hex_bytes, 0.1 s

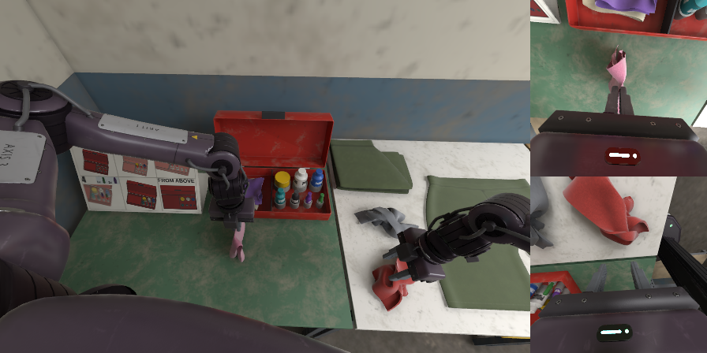R 330 625 190, -25 97 1, -3 0 -100, 44. L -84 618 301, 0 100 0, 100 0 -5, 3. Base. Head 17 52. Camera 758, 0 79 62, 100 0 0

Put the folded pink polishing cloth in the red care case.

8008008008008008009A381480B7EE8007FF739FFF800800800800800
